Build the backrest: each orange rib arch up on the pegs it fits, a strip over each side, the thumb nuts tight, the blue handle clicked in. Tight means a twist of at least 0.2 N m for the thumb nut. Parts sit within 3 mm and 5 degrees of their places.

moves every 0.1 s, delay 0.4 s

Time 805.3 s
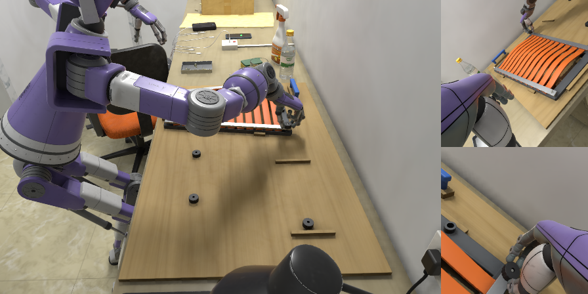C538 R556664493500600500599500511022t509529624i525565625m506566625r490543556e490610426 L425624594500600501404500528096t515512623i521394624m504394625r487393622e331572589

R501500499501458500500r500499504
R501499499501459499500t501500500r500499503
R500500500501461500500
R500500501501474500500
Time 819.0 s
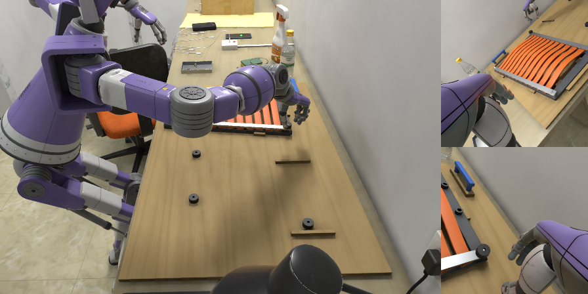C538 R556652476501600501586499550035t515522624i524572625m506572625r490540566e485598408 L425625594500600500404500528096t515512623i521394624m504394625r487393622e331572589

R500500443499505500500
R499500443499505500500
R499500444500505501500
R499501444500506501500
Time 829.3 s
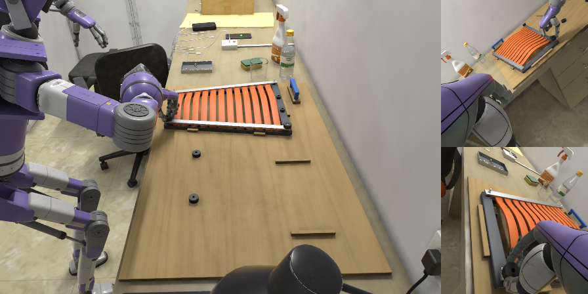C538 R450663508500600500569500573018t514530624i524563625m506562624r490543555e449613415 L365624588500600501401500514096t515512623i521394624m504394625r487393622e272573569

hold
Rt506520494
R500503500500497500500t503510498i499494499m500496499
R500504500500492500500t499500500i500501500m500501500
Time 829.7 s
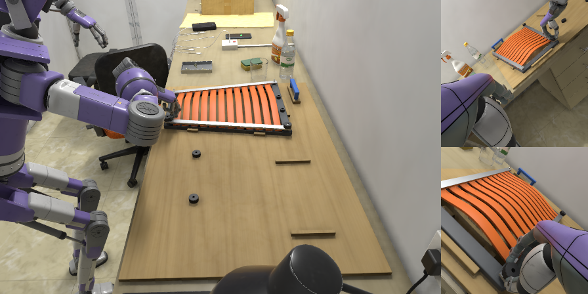C538 R450663508500600501598499522017t513530624i524562625m506563625r490543555e450620430 L365625588500600501401500514096t515512623i521394624m504394625r487393622e272573569

R500504499500480501500t500499500
R500504499499467501500t500499500i500502500m500502500
R500501499500460500500t500498500i500502500m500502500e497483463
R500499499501458500500t500497500i500503500m500504500
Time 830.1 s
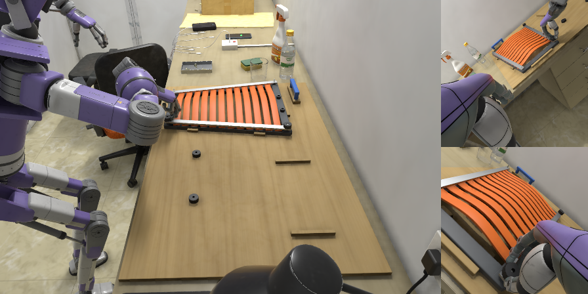C538 R450663508501600500597499522018t513530624i524562626m506563625r490543555e450619431 L365625588500600500401500514096t515512623i521394624m504394625r487393622e272573569

R500499500501457500500t500496499i499505499m500506500r500498504
R500499500501458500500t501497500i499504500m500504500r500499505
R501499500501458500500r500499506
R504499499501461500500r500499506e501481493
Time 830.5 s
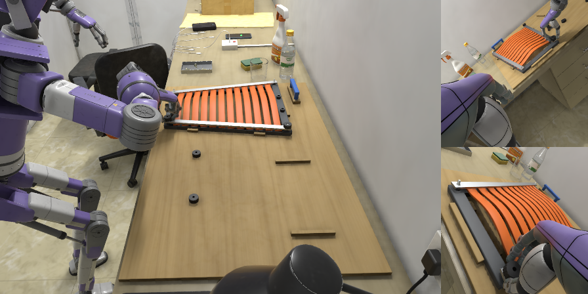C538 R450664508500600499581500558023t513527624i525566626m506565625r490543555e450616420 L365625588500600500401500514096t515512623i521394624m504394625r487393622e272573569

R513499495498474501500t501500500e502484497
R522498490496490501500r500499503e501490498
R522499485e498494494
R516500482i500498499r500500501
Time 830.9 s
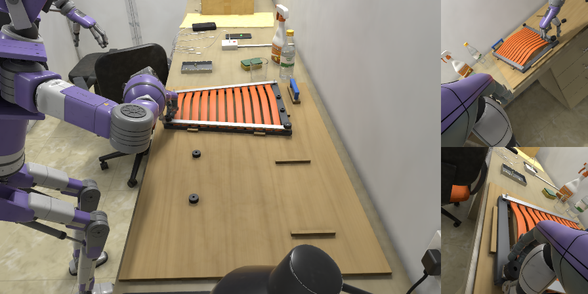C538 R450664507500600499535501594032t514524624i524570626m506570625r490542560e448609410 L365624588500600500401500514096t515512623i521394624m504394625r487393622e272573569

R502499481499500500500r500500501
R486500483
R466500492
R453500502
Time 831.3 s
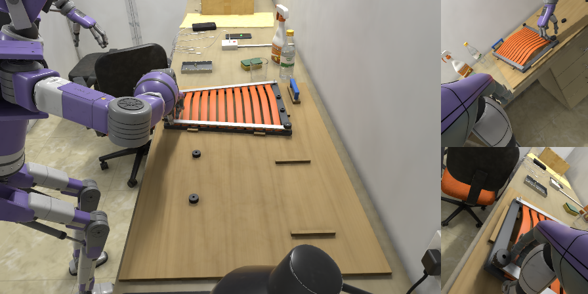C538 R457664504500600496512504599032t515524624i524571626m506570625r490540565e448605408 L365625588500600500401500514096t515512623i521394624m504394625r487393622e272573569

R454501513i502503501
R467504521i501504501m502506502
R494505521m502508503
R514502517m501502501e508498516
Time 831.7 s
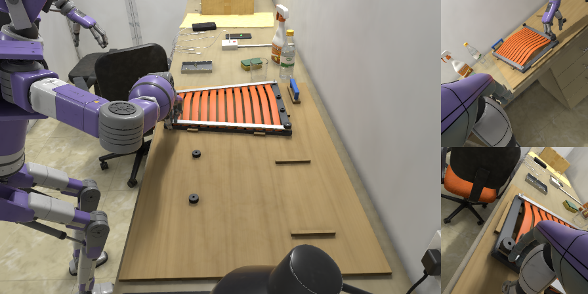C538 R455664497500600495513505599031t515524624i523569625m506570625r490540566e445604402 L365624588500600500401500514096t515512623i521394624m504394625r487393622e272573569

R534500507
R547499498m499499500
R546499488
R528500481i499497500m499496499
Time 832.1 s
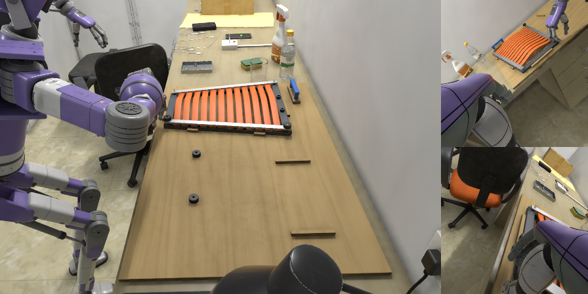C538 R441664504500600495512505599031t515524624i524570625m506570625r490540566e448607408 L365625588500600500401500514096t515512623i521394624m504394625r487393622e272573569

R504500480m500499500
R486500483
R466500492
R453500501
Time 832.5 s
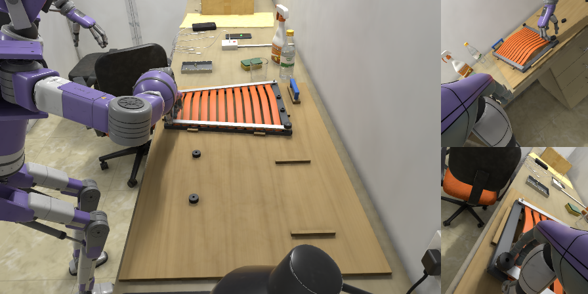C538 R456664504499600495512505599033t515524624i524572626m506571626r490540566e448605409 L365625588500600500401500514096t515512623i521394624m504394625r487393622e272573569

R456501513e505505511
R467503521i501504500e510505521
R493505521499499501500m502509503e510503522
R514502516m501503500
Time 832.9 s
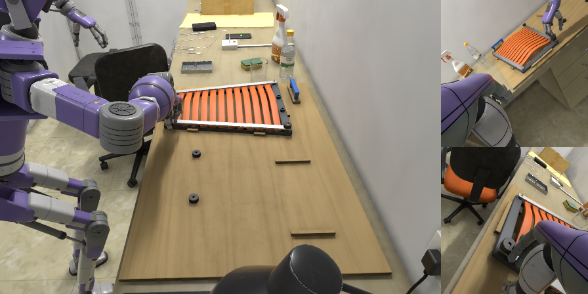C538 R453664497500600495513505599029t515524624i522566625m506570626r490540566e445604402 L365624588500600500401500514096t515512623i521394624m504394625r487393622e272573569

R535499507m500500499
R547499498i500499500
R548499489m497499500
R544499482
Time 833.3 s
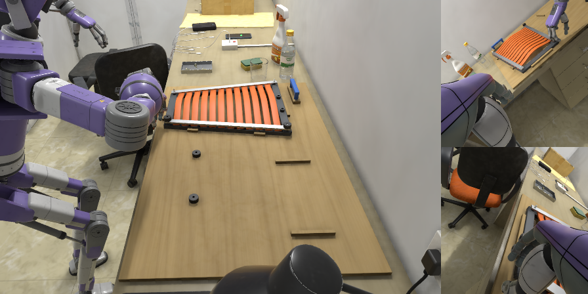C538 R441664504500600495513505599031t515524624i524570625m506570626r490540566e448606408 L365625588500600500401500514096t515512623i521394624m504394625r487393622e272573569

R510502478
R486500480i499494499
R464500491
R451501503e500501501
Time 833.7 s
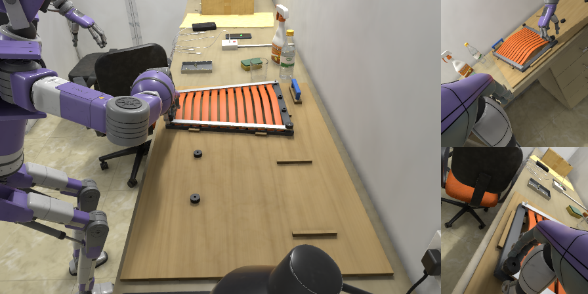C538 R455663504499600496511504599036t515524624i525576626m508572625r490540566e448605409 L364624588500600500401500514096t515512623i521394624m504394625r487393622e272573569

R457501514i501505501e506504512
R470504519m502508503e509507521
R494503520m501505502
R514500516m500501500
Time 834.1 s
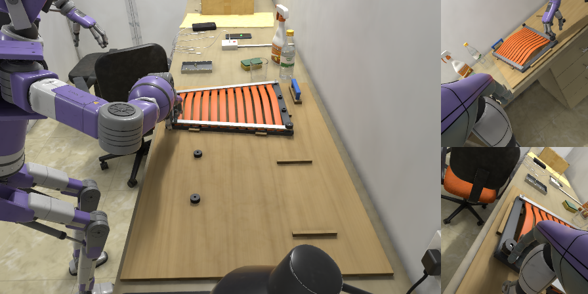C538 R455664497500600496513504599029t515524624i522566624m506570625r490540566e445604402 L365624588500600501401500514096t515512623i521394624m504394625r487393622e272573569

R535500507
R547499498
R543500488
R527501481m500496499
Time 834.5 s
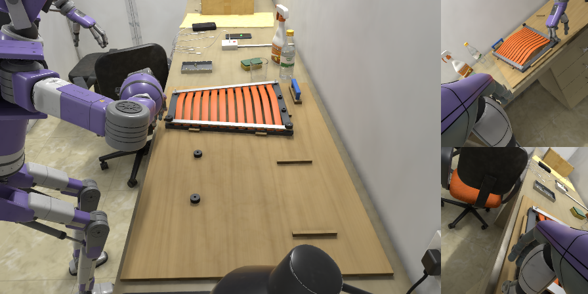C538 R441664503500600495512505599031t515524624i523569625m506570625r490540566e448606408 L365624588500600500401500514096t515512623i521394624m504394625r487393622e272573569

R504501479m500499500
R486500482
R465500492e495498489
R450501502
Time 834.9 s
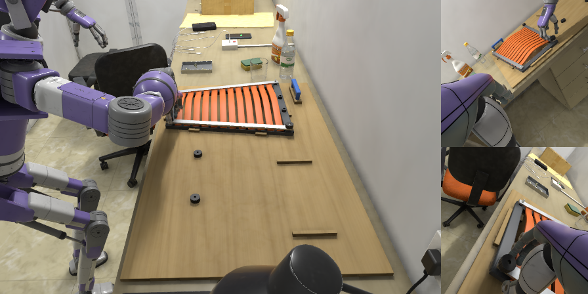C538 R456664504499600495512505599034t515524624i524575626m506571625r490540566e448605409 L365625588500600500401500514096t515512623i521394624m504394625r487393622e272573569

R456501513i502505501
R470504520i501502501
R496502520m501503501
R514500515
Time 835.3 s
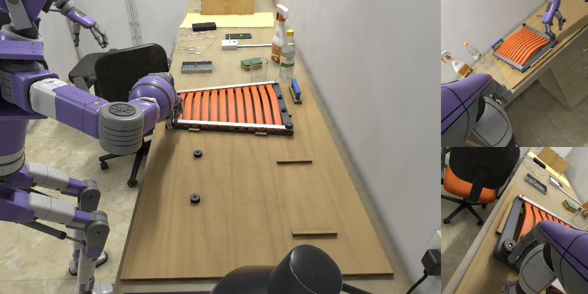C538 R453664497500600496513504599029t515524624i522565624m506570625r490540566e445604402 L365624588500600500401500514096t515512623i521394624m504394625r487393622e272573569

R534499507
R546499498
R543500488m499498500
R526501482e495493486
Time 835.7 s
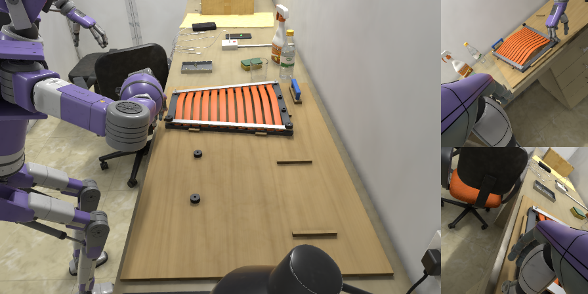C538 R441664504500600495512505599031t515524624i524570626m506570625r490540566e448606408 L365625588500600500401500514096t515512623i521394624m504394625r487393622e272573569

R505501479i498493499
R486500482i499495499
R465500491i500498499
R450501501i501501500
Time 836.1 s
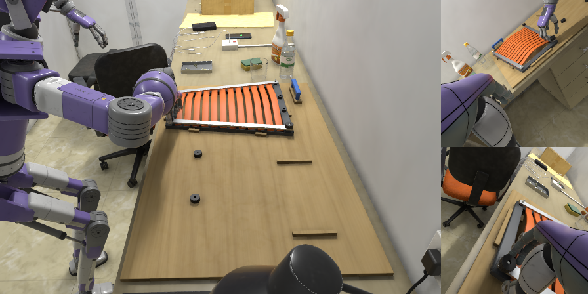C538 R456664504499600495512505599035t515524624i525576626m507571626r490540566e448605409 L365625588500600500401500514096t515512623i521394624m504394625r487393622e272573569

R457501512i502505501m500501500
R472503519m501507502
R496501521i500501500
R511501517e508498517
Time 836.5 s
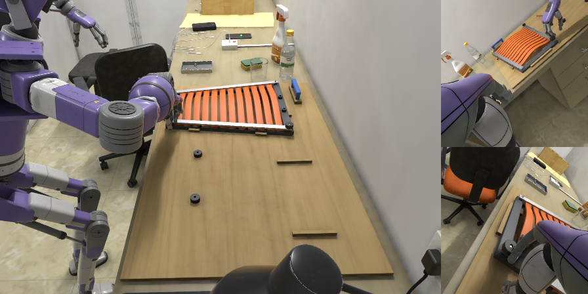C538 R455664497500600495513504599029t515524624i522566625m506569626r490540566e445604402 L365624588500600500401500514096t515512623i521394624m504394625r487393622e272573569

R523500511503500500500m500499500
R527500508505500499500
R519501503
R508501501502500500500
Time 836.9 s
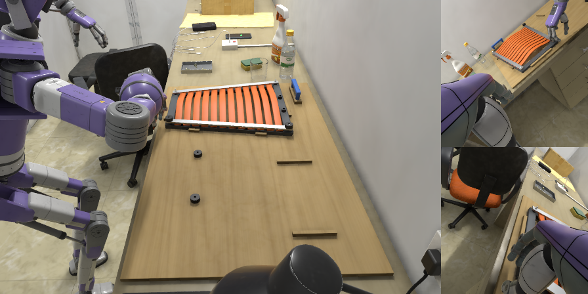C538 R441664504500600495512505599031t515524624i524569625m506570626r490540566e448607408 L365625588500600500401500514096t515512623i521394624m504394625r487393622e272573569

R501500500501500500500
hold
R502499499
R513500496497500500500
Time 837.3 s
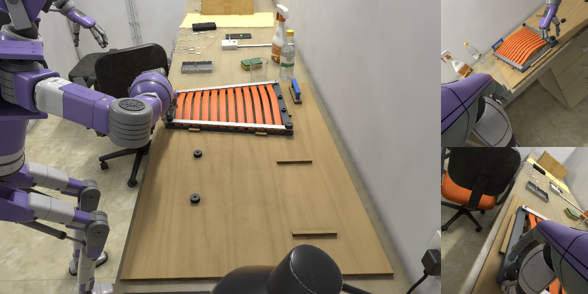C538 R450664507500600499512501599031t515524624i524570625m506570626r490540566e448606410 L365625588500600500401500514096t515512623i521394624m504394625r487393622e272573569

R524499492495500501500
R525500487
R517500482498500500500
R502500481
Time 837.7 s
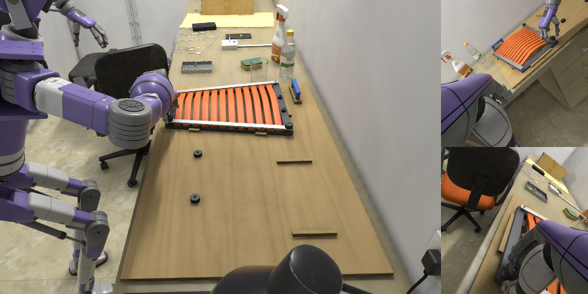C538 R451664507500600500512500599031t515524624i524570625m506570626r490540566e448606409 L365624588500600500401500514096t515512623i521394624m504394625r487393622e272573569

R487500483
R466500492
R452500502e499501498
R454501513i502504501
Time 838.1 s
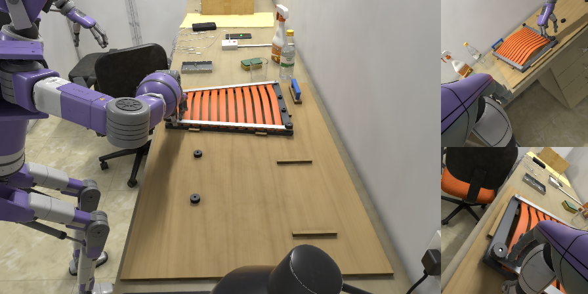C538 R459664501499600495512505599031t515524624i524570625m506569626r490540566e448604408 L365625588500600500401500514096t515512623i521394624m504394625r487393622e272573569

R471504520m501507502
R496502521m501505501
R514500517m500501500
R534499507
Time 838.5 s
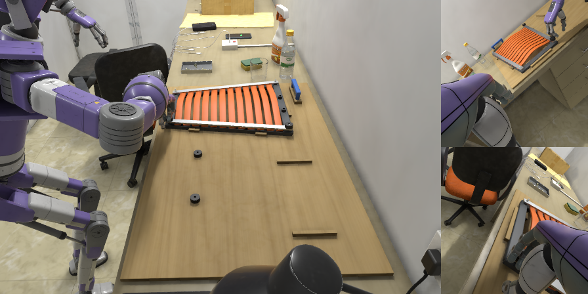C538 R446663499500600496513504599027t515524624i523569625m505563623r490540566e445604403 L365624588500600501401500514096t515512623i521394624m504394625r487393622e272573569

R547500498
R543500488
R526501481
R503500480i499498500
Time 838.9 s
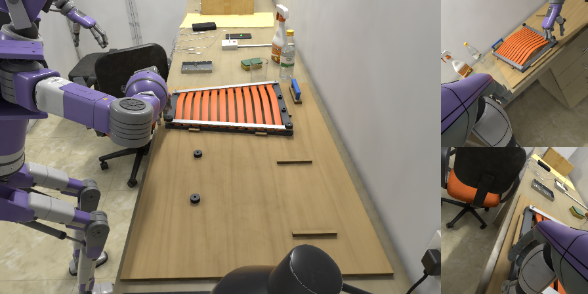C538 R446664506500600495512505599031t515524624i524570625m506571625r490540566e449606410 L365625588500600501401500514096t515512623i521394624m504394625r487393622e272572569

R486500483e493494483
R466500492
R452500502
R456501513i502504501
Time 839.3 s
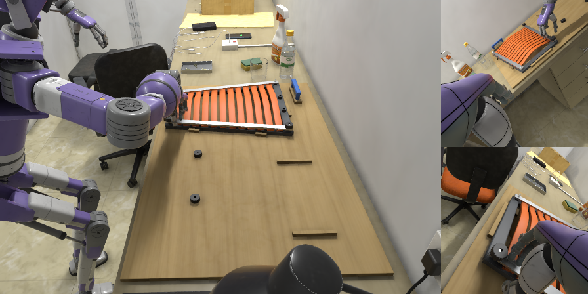C538 R459664501499600495512505599031t515524624i524570625m506570625r490540566e448604408 L365625588500600500401500514096t515512623i521394624m504394625r487393622e272572569

R469503520i501503500
R495502520m501505502
R513500516
R534500507
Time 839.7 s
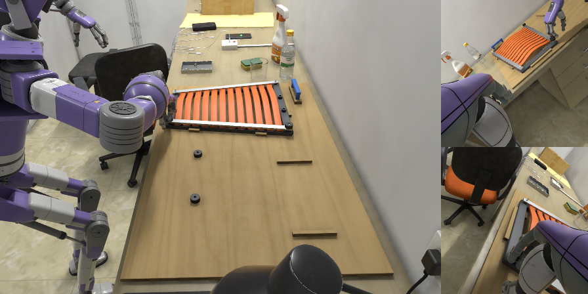C538 R446663499500600496513504599027t515524624i523568625m505564623r490540566e445603403 L365624588500600501401500514096t515512623i521394624m504394625r487393622e272573569

R547500498
R543500488m499497499
R525500482i499497500
R503500481e493495482
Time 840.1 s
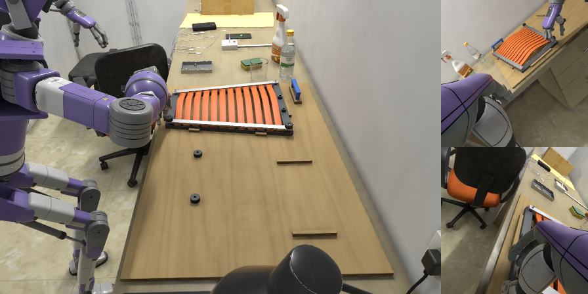C538 R446664506499600495512505599032t515524624i524570625m507571626r490540566e449606410 L365624588500600501401500514096t515512623i521394624m504394625r487393622e272573569

R486500483e493495484
R466500492
R452500502
R454501513
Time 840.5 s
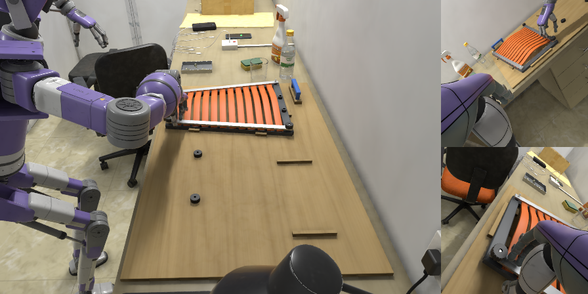C538 R459664501499600495512505599031t515524624i524570625m506570625r490540566e448604408 L365624588500600500401500514096t515512623i521394624m504394625r487393622e272573569

R469503520i501503500
R495503521m501505502
R514501516
R534500507
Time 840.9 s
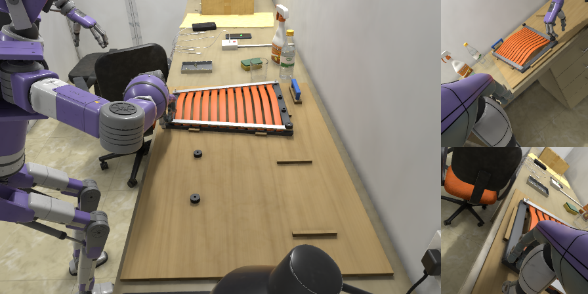C538 R446663499500600496513504599028t515524624i523568625m505565623r490540566e445604403 L365624588500600501401500514096t515512623i521394624m504394625r487393622e272573569

R547499498m500500499e501492499
R543500488m499497499e498492492
R526500482i499497500e495494486
R503500480
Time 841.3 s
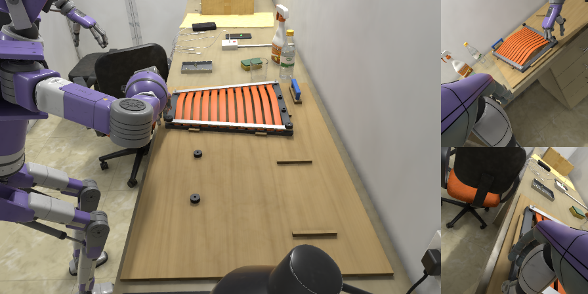C538 R446664506499600495512505599032t515524624i524570625m507571626r490540566e449606410 L365624588500600501401500514096t515512623i521394624m504394625r487393622e272573569

R487500482
R466501491
R453500502
R455501513i502504501
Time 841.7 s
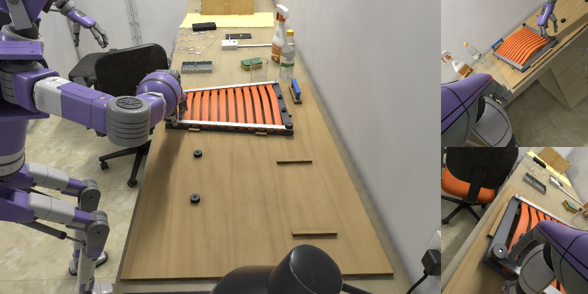C538 R459664501499600495512505599031t515524624i524570625m506570625r490540566e448604408 L365624588500600500401500514096t515512623i521394624m504394625r487393622e272573569

R469503520m501505501
R496502521m501506502
R512500518m501502501
R523500512503500500500e504496509
